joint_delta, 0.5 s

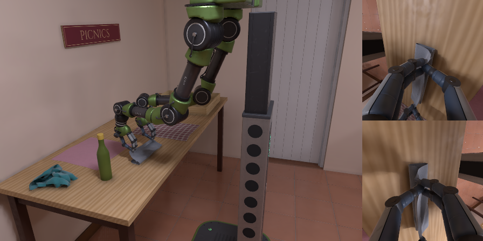R joints -15 16 76 -4 -78 -164, 511 -94 68, -44 0 -90, -90 0 44, 0, tips 0 -5 145, 12 4 147, -12 4 147. L joints -15 19 72 -4 -77 -165, 534 93 76, -44 0 -90, 90 0 -44, 0, tips 0 7 146, 12 -3 147, -12 -3 147. Torso joints 760. Base. Camera -222 1261 726, 35 -87 -34, -93 -36 -3

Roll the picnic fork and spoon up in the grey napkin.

R482417648470519519500t500515493i500488495m500489495 L482411672469504516501t500484492i500512494m500512494 B500500500
